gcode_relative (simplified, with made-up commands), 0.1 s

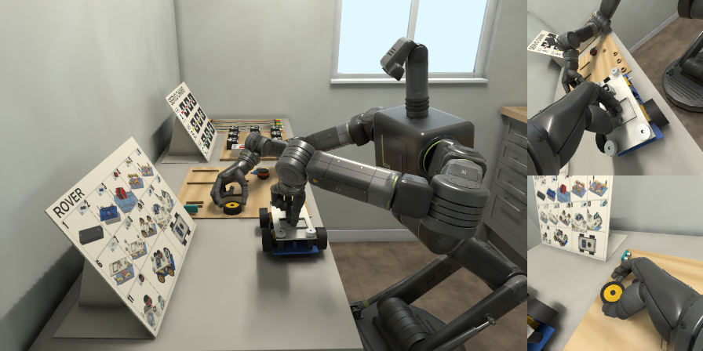R 607 -31 36, 2 70 -71, 100 -2 1, 54, tips 15 11 125, 24 81 126, 7 80 126, -10 40 66, -21 39 59. L 479 197 81, 0 -1 -100, 12 99 -1, 5, tips 15 -37 124, 23 -57 126, 6 -57 125, -10 -40 66, -21 -39 59. Base. Camera 719 1030 551, -18 -91 -38, -98 19 0

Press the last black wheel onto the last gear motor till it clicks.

T1 G91 G1 X-0.4 Y-0.1 Z-0.4 A0.0 B0.0 C0.0 S45.8
T1 M100 (thumb) 0.0 1.4 0.0
T1 M100 (index) 0.0 -1.4 0.0
T1 M100 (middle) 0.0 -1.7 0.0
T2 G91 G1 X0.0 Y0.0 Z0.0 A0.0 B0.0 C0.0 S17.4
